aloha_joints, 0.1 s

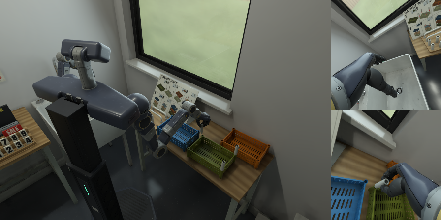R joints 19 22 1 96 -9 -79 13, 518 -388 179, 3 -2 -100, 82 -57 4, 11, tips 15 34 124, 24 61 125, 6 59 124, -10 43 56, -22 42 51. L joints 75 58 -26 107 61 -115 -5, 380 443 400, 0 0 -100, -100 0 0, 96, tips 15 12 123, 21 -106 124, 4 -106 125, -13 -107 122, -28 -104 102. Torso joints 650. Base. Camera -513 -695 1138, 68 39 -62, 48 -88 -3
[1.316, 1.019, -0.462, 1.869, 1.062, -2.013, -0.092, 1.00, 0.015, 0.012, 0.123, 0.021, -0.106, 0.124, 0.004, -0.106, 0.125, -0.013, -0.107, 0.122, -0.028, -0.104, 0.102, 0.338, 0.381, 0.021, 1.675, -0.165, -1.386, 0.222, 0.11, 0.015, 0.034, 0.124, 0.024, 0.061, 0.125, 0.006, 0.059, 0.124, -0.010, 0.043, 0.056, -0.022, 0.042, 0.051, 0.650, 0.000, 0.000, 0.000]

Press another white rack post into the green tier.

[1.316, 1.020, -0.462, 1.869, 1.062, -2.013, -0.092, 1.00, 0.015, 0.012, 0.123, 0.021, -0.106, 0.124, 0.004, -0.106, 0.125, -0.013, -0.107, 0.122, -0.028, -0.104, 0.102, 0.354, 0.386, 0.029, 1.656, -0.150, -1.369, 0.195, 0.00, 0.017, 0.048, 0.120, 0.023, 0.052, 0.123, 0.006, 0.054, 0.122, -0.010, 0.043, 0.056, -0.021, 0.042, 0.051, 0.650, 0.000, 0.000, 0.000]
